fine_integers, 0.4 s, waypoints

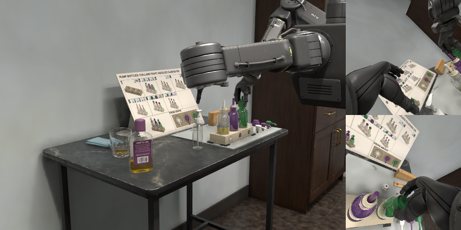R 443 -127 147, 0 0 -100, 86 -51 0, 37, tips 12 14 104, 20 63 105, 5 64 106, -8 37 46, -19 35 42. L 475 137 220, 47 -43 -77, -57 51 -64, 80, tips 13 7 104, 18 -86 105, 3 -85 106, -11 -86 103, -24 -86 87. Base. Camera -310 1153 397, 65 -73 -20, -75 -66 -1
44326,-12690,14709,27241,15583,-31,3689,1209,1421,10418,1971,6344,10527,506,6395,10567,-835,3662,4632,-1866,3488,4242,47545,13706,22022,-11094,24838,-9052,7998,1270,688,10437,1817,-8605,10531,349,-8535,10571,-1094,-8551,10253,-2353,-8560,8701,0,0,0

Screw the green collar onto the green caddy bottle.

44248,-12810,14680,16720,26653,-53,4273,1209,1121,10418,1970,6731,10514,506,6695,10534,-829,3455,5196,-1766,3287,4742,47589,13566,22013,-11091,24832,-9046,7984,1334,722,10461,1812,-8603,10543,352,-8552,10569,-1091,-8568,10249,-2340,-8566,8735,-9,-21,-1
